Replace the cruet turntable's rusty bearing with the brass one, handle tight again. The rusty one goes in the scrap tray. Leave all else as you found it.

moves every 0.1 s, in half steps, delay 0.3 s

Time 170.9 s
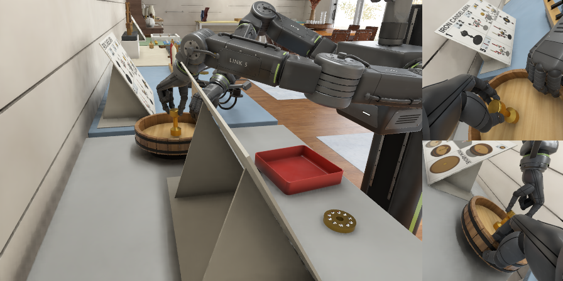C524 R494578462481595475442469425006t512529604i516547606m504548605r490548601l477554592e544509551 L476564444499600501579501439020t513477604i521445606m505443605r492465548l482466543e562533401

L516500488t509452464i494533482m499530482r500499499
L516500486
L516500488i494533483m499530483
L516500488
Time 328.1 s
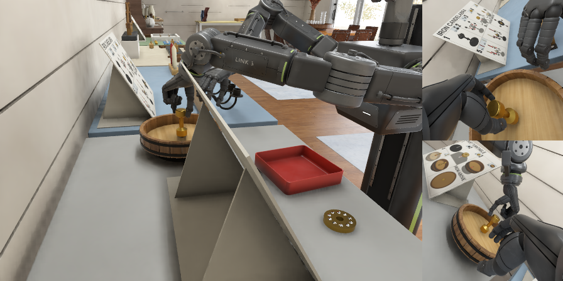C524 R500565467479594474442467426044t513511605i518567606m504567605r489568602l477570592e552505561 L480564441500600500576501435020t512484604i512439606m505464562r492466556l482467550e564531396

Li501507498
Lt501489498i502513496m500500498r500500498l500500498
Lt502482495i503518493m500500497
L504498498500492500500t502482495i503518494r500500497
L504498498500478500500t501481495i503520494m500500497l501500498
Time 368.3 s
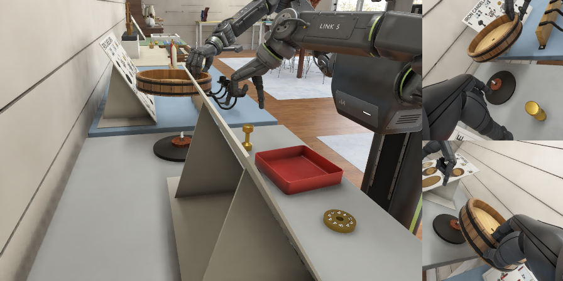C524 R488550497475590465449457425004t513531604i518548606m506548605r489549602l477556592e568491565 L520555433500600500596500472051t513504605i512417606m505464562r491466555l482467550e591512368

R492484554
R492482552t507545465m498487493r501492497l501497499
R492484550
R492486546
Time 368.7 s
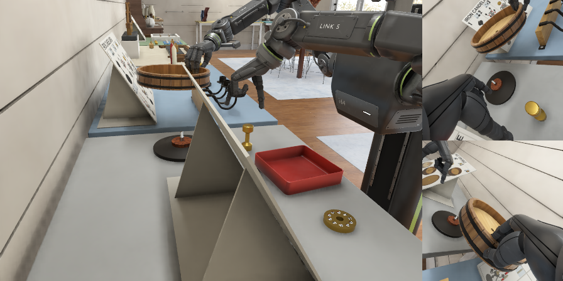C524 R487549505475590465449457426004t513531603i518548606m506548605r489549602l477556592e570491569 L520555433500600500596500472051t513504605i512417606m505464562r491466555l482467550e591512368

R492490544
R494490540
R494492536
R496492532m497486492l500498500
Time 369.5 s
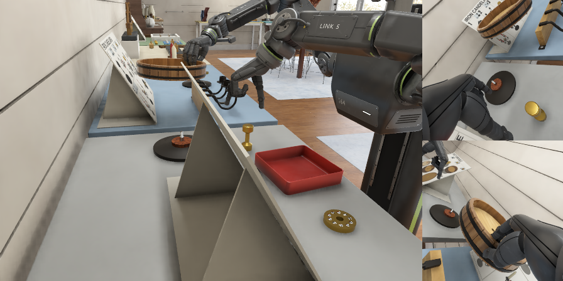C524 R484546520475590465449457425004t513531604i518548606m501547605r489548602l478556592e572492572 L520555433500600500596500472051t513504605i512417606m505464562r491466555l482467550e591512368

Ri497464475m501489494
hold
hold
hold
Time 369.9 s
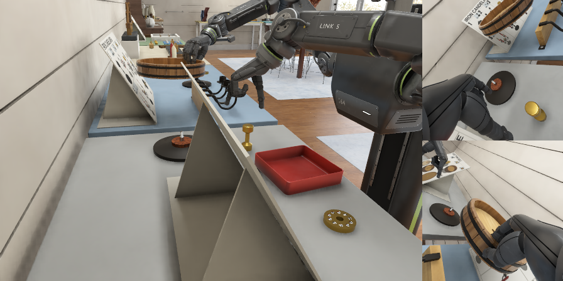C524 R484546521475590465449457425004t514531604i518548606m503548605r490548602l478555592e573492572 L520555433500600500596500472051t513504605i512417606m505464562r491466555l482467550e591512368

hold
hold
R504494498
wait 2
Lm500500501
R502496498 Lt500502500i502498500m499499510
Lt500504499i505496499m499492527
Lt500505499i506495499m499468539
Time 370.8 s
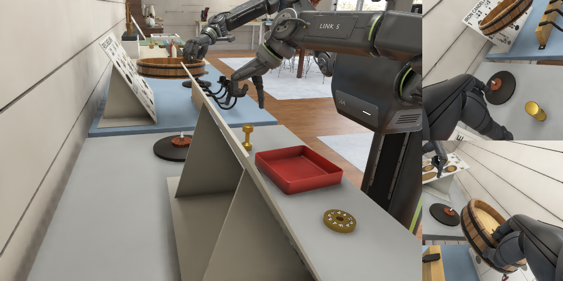C524 R484546521475590465449457425004t514531604i518548606m504548605r490548602l478555592e573492572 L520555433500600500596500472051t512504605i512417606m505464562r491466555l482467550e591512368

Lt500504499i505495499m501449531
Rt505545465l499498499
Lm501476501
hold
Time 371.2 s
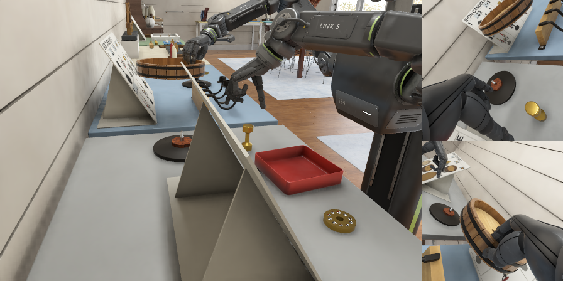C524 R484546521475590465449457425004t514531604i518548606m504548605r490548602l478555592e573492572 L520555433500600500596500472073t512509604i518413605m504435604r491466555l482467550e591512368

hold
L492498502t500499500i500501500m500501500
L480498504t500494502i500504501m500504501r500500499l500500499
L464500508t500498501i500501500m500503500r501500500l500499500
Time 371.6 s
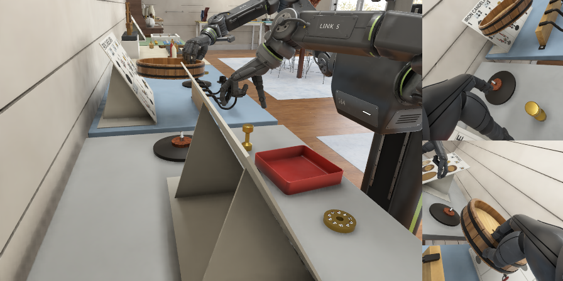C524 R484546521475590465449457425004t514531604i518548606m504547605r490548602l477555591e572492572 L520555433500600500596500472080t512510603i519412605m505411605r491466555l482467550e591512368

L454502510i501498499m500501500l500500501
L446504512r500500501l500500501
L440506514
L436506514
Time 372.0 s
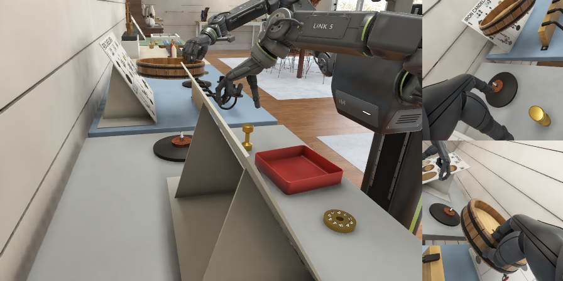C524 R484546521475590465449457425004t514531604i518548606m504547605r490548602l477555591e573492572 L515555434500600500596500472079t512507604i519418606m505414605r492466555l482467550e588513371

L434506516i500496499
L436510514
L438512512e460512542
L440516510
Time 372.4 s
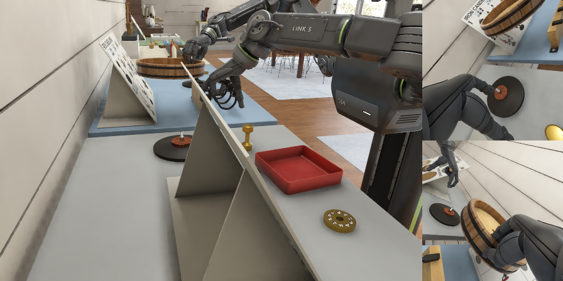C524 R484546521475590465449457425004t514531604i518548606m504547605r490548602l477555591e573492572 L504556437500600500596500472080t512508604i520417606m505414605r492466556l482467551e581515377

L440518510
L444522508
L450524508
L456530506
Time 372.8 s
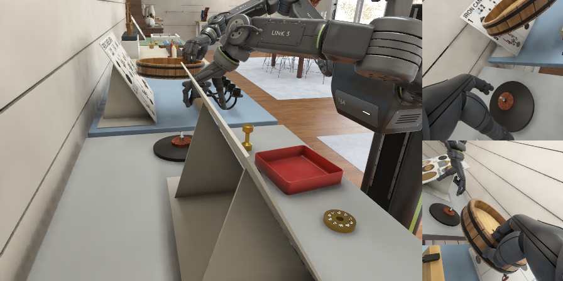C524 R484546521475590465449457425004t514531604i518548606m504547605r490548602l477555591e573492572 L494559439501600500596500472080t512508604i520414605m505414605r492466556l482467551e574517384

L462538504
L466544504
L470544504
L476542504
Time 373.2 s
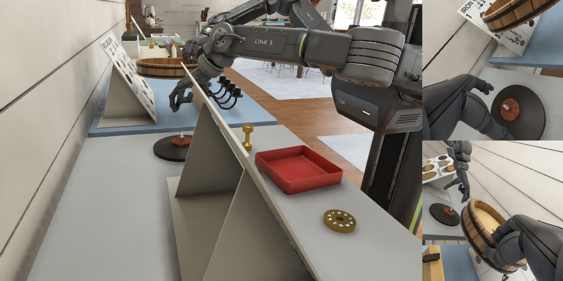C524 R484546521475590465449457425004t514531604i518548606m504547605r490548602l477555591e573492572 L486564441500600500596500472080t512508604i520414605m505414605r492466556l482467551e569521390

L482536502
L490524502
hold
hold
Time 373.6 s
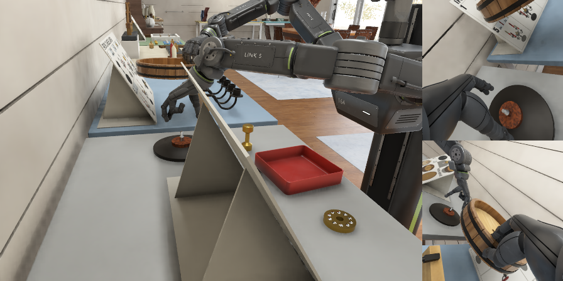C524 R484546521475590465449457425004t514531604i518548606m504547605r490548602l477555591e573492572 L480572441500600500596500472080t512508604i520414605m505414605r492466556l482467551e566526393

hold
hold
L502504496t500495500i500504500m500505500e500498504
L502510496
L502514496t500496500i500503500
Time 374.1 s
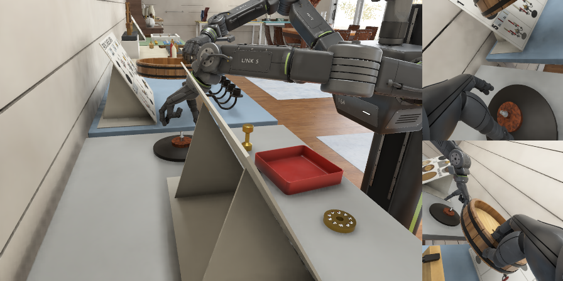C524 R484546521475590465449457425004t514531604i518548606m504547605r490548602l477555591e573492572 L480573442500600500596500472080t512508604i520414605m505414605r492466556l482467551e566527394

Rt504545464i496465475r500492496 L504518496t500496501r500500499l500500499
L504522496t500499500i500501500m500501500
L506524496
L504524498
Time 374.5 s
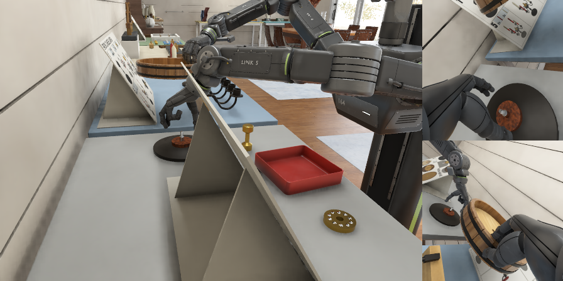C524 R484546521475590465449457425004t514531604i518548606m504547605r490548602l477555591e573492572 L480575441500600500596500472071t513502605i520418606m505418605r492466556l482467550e566527394

L504522498500498502500t500501500r500500501
L502520498
L504518498
L504512496
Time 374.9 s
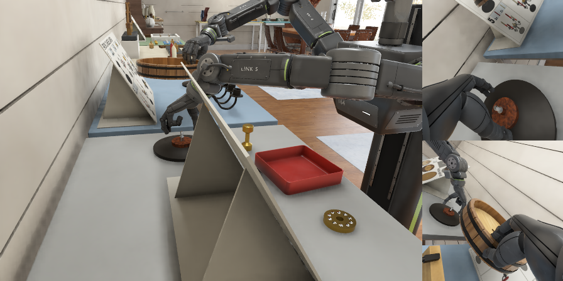C524 R484546521475590465449457425004t514531604i518548606m504547605r489548602l477555591e573492572 L480579441499600500596501473070t513502604i520419606m505419605r492466555l482467550e566529393

hold
hold
hold
hold
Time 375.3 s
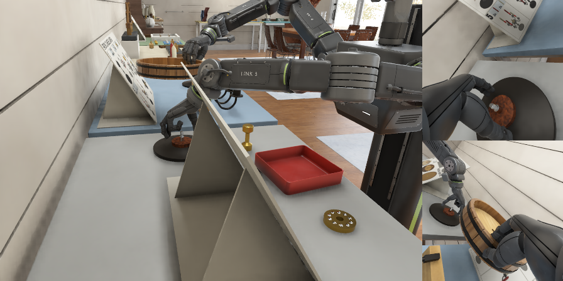C524 R484546521475590465449457425004t514531604i518548606m504547605r489548602l477555591e573492572 L480582441499600500596501473070t513502605i520419606m505419605r492466556l482467550e565530393

L504500500
L504502500
L504506500
L504506498
L504506498
L504504498
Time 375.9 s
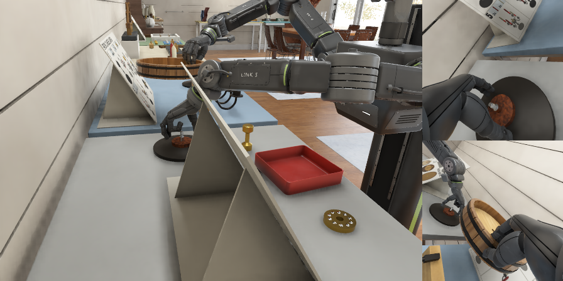C524 R484546521475590465449457425004t514531604i518548606m504547605r489548602l477555591e573492572 L480582441499600500596501473070t513502605i520419606m505419605r492466556l482467550e565530393

L504504500
L504504498
L504504498
L504502498
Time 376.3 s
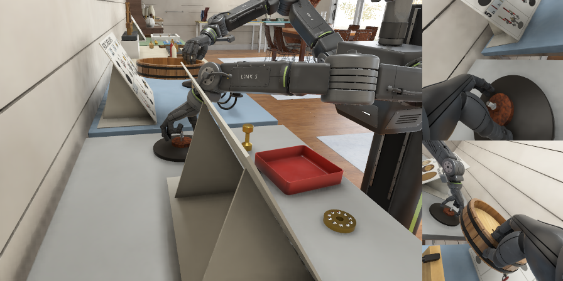C524 R484546521475590465449457425004t514531604i518548606m504547605r489548602l477555591e573492572 L480583441499600500596501473070t513502605i520419606m505419605r492466556l482467550e565531393

hold
hold
Lt500497500i500502500m500503500
Lt500495500i500504500m500505500
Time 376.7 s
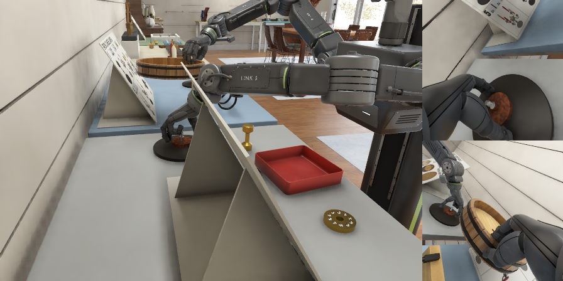C524 R484546521475590465449457425004t514531604i518548606m504547605r489548602l477555591e573492572 L480584441499600500596501473070t513502605i520419606m505419605r492466556l482467550e565531392

Li500504500m500505500
Lt500496500i500504500m500505500
Lt500496500i500504500m500505500
Lt500496500i500504500m500505500
Lt500496500i500504500m500505500
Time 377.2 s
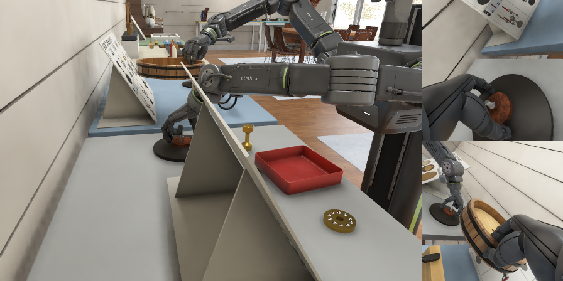C524 R484546521475590465449457425004t514531604i518548606m504547605r489548602l477555591e573492572 L480584441499600500596501473059t513497605i520424606m505426605r492466556l482467550e565531392

Lt500496500i500504500m501500500
Lt500496500i500504500m500499500
Lt500499500i501500500m500501500
Lt500491500i500504500m500506499r500500499
Lt501483498i499509499m500510498r500500497l501500498
Lt502477496i499512499m500512497
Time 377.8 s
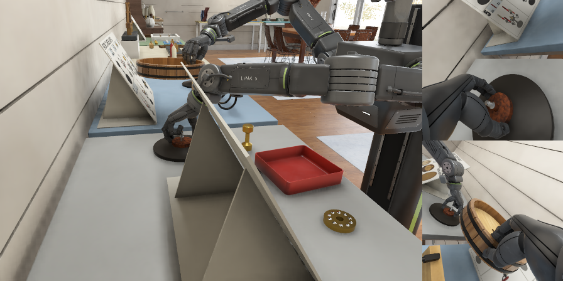C524 R484546521475590465449457425004t514531604i518548606m504547605r489548602l477555591e573492572 L480584441499600500596501473049t513491605i520429605m505429605r492466554l482467549e565531392

Lm500511498l501500498
Lt502477496i499513499m500513498r500500498l500500498
Lr500500498
Lr500500498l500500498
hold
Lr500500498l500499498
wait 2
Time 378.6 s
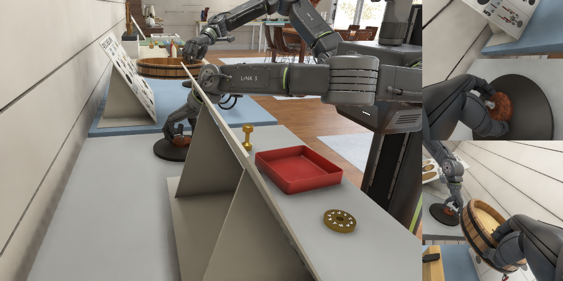C524 R484546521475590465449457425004t514531604i518548606m504547605r489548602l477555591e573492572 L480584441499600500596501473048t513490605i520430605m505430605r492466550l482466544e565531392

Lr500499498l500499499
Rm500490495r501491495
hold
L504496498
hold
Lr500499499l500499499
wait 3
L504492500
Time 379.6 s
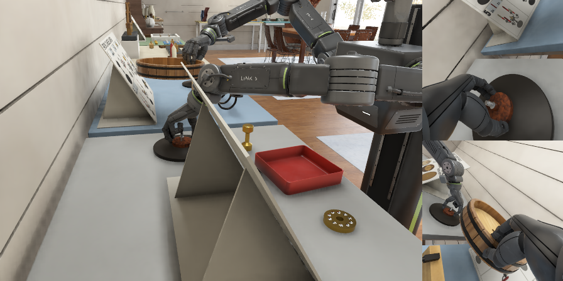C524 R484546521475590465449457425004t514531604i518548606m504547605r489548601l477555591e573492572 L480584440499600500596501473048t513490605i520429605m505430605r492464547l482464542e565531392

L502488500
L502484500
L502482500
Rl499499500 L504482500
L504482500
L504482498
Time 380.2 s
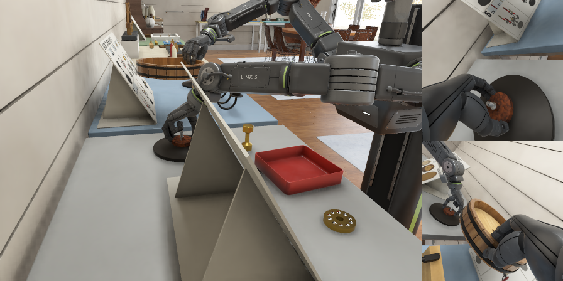C524 R484546521475590465449457425004t514531604i518548606m504547605r489548601l477555591e573492572 L480583441499600500596501473048t513491605i520430605m505430605r492464547l482464542e565531393

L504482498
L504480498
L504480498
L504482498
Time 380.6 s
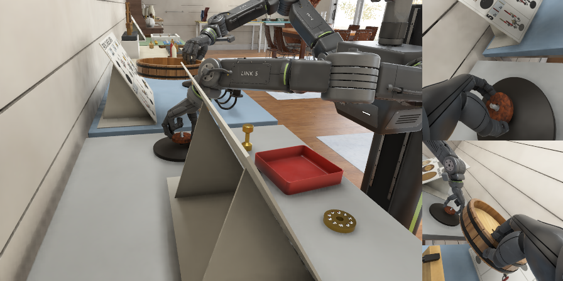C524 R484546521475590465449457425004t514531604i518548606m504548605r489548601l477555591e573492572 L480580441499600500596501473048t513491605i520430605m505430605r492464547l482464542e566530393

L504482500
L504482498
L504482498
L504482498
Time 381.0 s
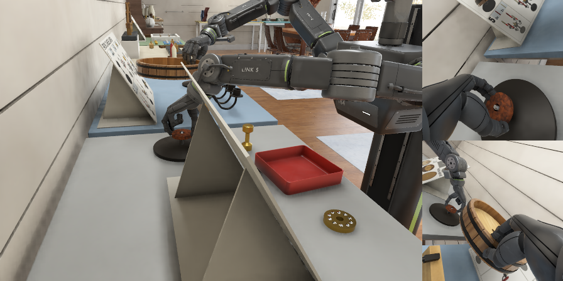C524 R484546521475590465449457425004t514531604i518548606m504548605r489548601l477555591e573492572 L480578441499600500596501473048t513491605i520430605m505430605r492464547l482464542e566529393

L504482498
L504482498
L504484498e498490506
hold
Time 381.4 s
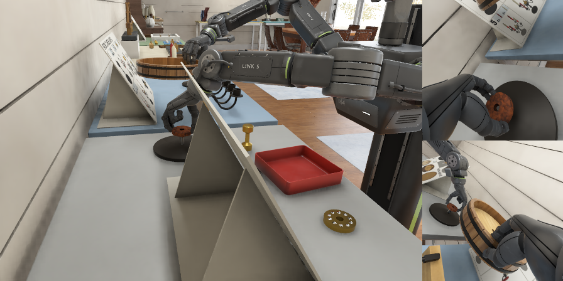C524 R484546521475590465449457425004t514531604i518548606m504548605r489548601l477555591e573492572 L480575440499600500596501473048t513491605i520430605m505430605r492464547l482464542e566528393

hold
hold
hold
hold
